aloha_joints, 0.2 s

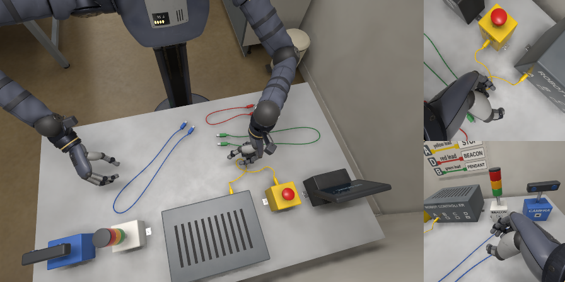R joints -48 114 4 115 120 16 31, 497 -302 134, 18 67 -72, 97 -26 0, 26, tips 15 26 124, 21 67 125, 4 68 125, -12 68 122, -28 70 109. L joints 45 30 -46 94 52 -89 118, 571 104 102, 1 -74 -68, -35 -64 69, 31, tips 15 -15 124, 15 -78 125, 6 -44 74, -10 -40 66, -21 -39 60. Torso joints 781. Base. Camera 758 -65 826, -36 13 -92, 29 96 2
[0.793, 0.527, -0.805, 1.644, 0.909, -1.553, 2.068, 0.32, 0.015, -0.015, 0.124, 0.015, -0.078, 0.125, 0.006, -0.044, 0.074, -0.010, -0.040, 0.066, -0.021, -0.039, 0.060, -0.843, 1.986, 0.074, 2.003, 2.094, 0.272, 0.542, 0.27, 0.015, 0.026, 0.124, 0.021, 0.067, 0.125, 0.004, 0.068, 0.125, -0.012, 0.068, 0.122, -0.028, 0.070, 0.109, 0.781, 0.000, 0.000, 0.000]

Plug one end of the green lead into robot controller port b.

[0.736, 0.594, -0.795, 1.718, 0.913, -1.446, 1.932, 0.19, 0.015, -0.024, 0.124, 0.015, -0.069, 0.125, 0.006, -0.044, 0.074, -0.010, -0.040, 0.065, -0.021, -0.039, 0.060, -0.843, 1.988, 0.073, 2.004, 2.096, 0.274, 0.541, 0.27, 0.015, 0.025, 0.124, 0.021, 0.067, 0.126, 0.004, 0.068, 0.125, -0.012, 0.068, 0.122, -0.028, 0.069, 0.109, 0.781, 0.000, 0.000, 0.000]
